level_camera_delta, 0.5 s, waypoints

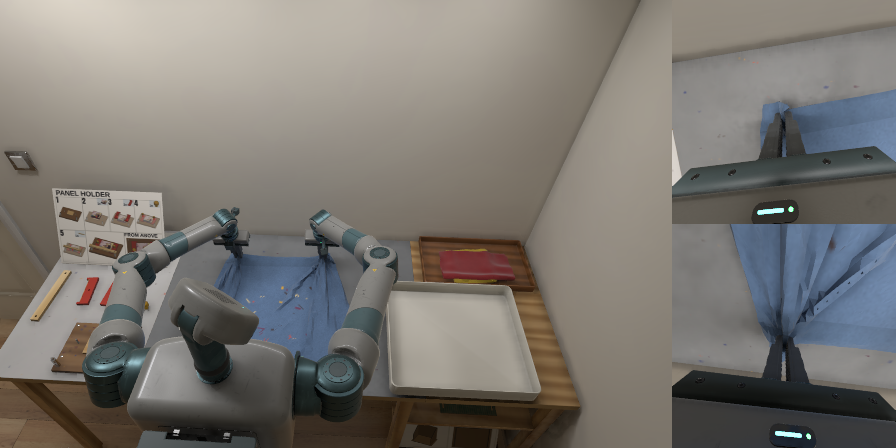R -31 1317 1157, 1 97 26, -100 0 4, 7. L -369 1316 1154, 1 97 26, 100 0 -4, 7. Base. Camera 1349, 1 70 71, 100 -2 0

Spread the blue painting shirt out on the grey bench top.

R500500511506500499499 L500502516507500500499 B500500500
